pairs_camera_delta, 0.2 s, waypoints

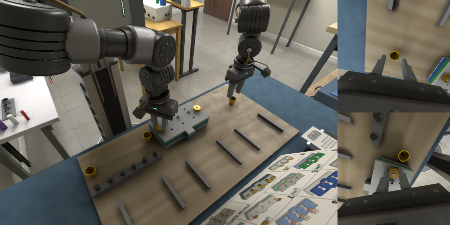R -31 47 636, 0 70 71, -92 -28 28, 25. L 271 -83 761, 1 70 71, -81 42 -41, 42. Camera 554, -1 -71 -71

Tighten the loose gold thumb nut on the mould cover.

R: position x=+0 y=+0 z=+0 rotation rx=+0.1 ry=+8.9 rz=+9.0 grip=-25 | L: position x=+0 y=+0 z=+0
